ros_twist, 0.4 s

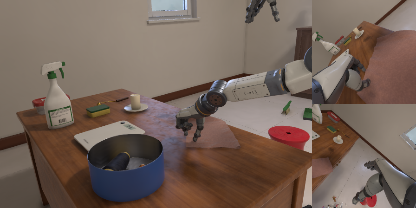R 437 71 382, 0 0 -100, 100 0 0, 96, tips 15 -12 123, 21 106 124, 4 106 125, -13 107 122, -28 104 102. L 457 426 18, 15 0 -99, -99 -1 -15, 15, tips 16 -26 124, 15 -68 125, 6 -44 74, -10 -40 66, -21 -39 60. Camera -119 970 395, 78 -55 -31, -59 -80 -6

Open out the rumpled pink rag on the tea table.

right_twist: {linear: {x: 0.000, y: 0.000, z: 0.000}, angular: {x: 0.00, y: 0.00, z: 0.00}}
right_gripper: {position: 0.096}
right_thumb: {thumb_x: 0.000, thumb_y: 0.000, thumb_z: 0.000}
right_index: {index_x: 0.000, index_y: 0.000, index_z: 0.000}
right_middle: {middle_x: 0.000, middle_y: 0.000, middle_z: 0.000}
right_ring: {ring_x: 0.000, ring_y: 0.000, ring_z: 0.000}
right_little: {little_x: 0.000, little_y: 0.000, little_z: 0.000}
left_twist: {linear: {x: 0.011, y: -0.025, z: -0.001}, angular: {x: 0.00, y: 0.00, z: 0.00}}
left_gripper: {position: 0.016}
left_thumb: {thumb_x: -0.003, thumb_y: 0.002, thumb_z: 0.000}
left_index: {index_x: 0.000, index_y: 0.000, index_z: 0.000}
left_middle: {middle_x: 0.000, middle_y: 0.000, middle_z: 0.000}
left_ring: {ring_x: 0.000, ring_y: 0.000, ring_z: 0.000}
left_little: {little_x: 0.000, little_y: 0.000, little_z: 0.000}
